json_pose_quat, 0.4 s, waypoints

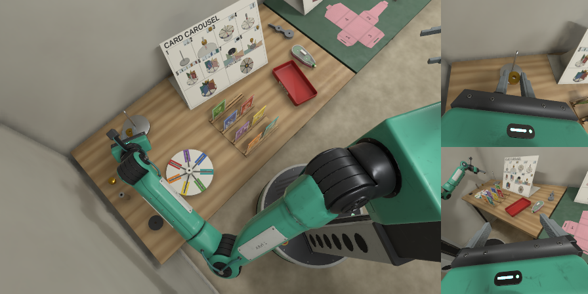R 400 -342 1037, 35 87 -35, 92 -39 -5, 110. L 461 714 943, 82 8 -56, 10 -99 1, 25. Base. Camera 45 525 1767, 31 -10 -95, -32 -95 0
{"right": {"position": [0.400, -0.342, 1.037], "rotation": [0.333, -0.692, -0.443, -0.463], "gripper": 0.110}, "left": {"position": [0.461, 0.714, 0.943], "rotation": [0.022, -0.883, -0.048, -0.467], "gripper": 0.025}, "base": [0.000, 0.000, 0.000]}

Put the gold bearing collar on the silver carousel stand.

{"left": {"position": [0.559, 0.722, 0.932], "gripper": 0.000}}
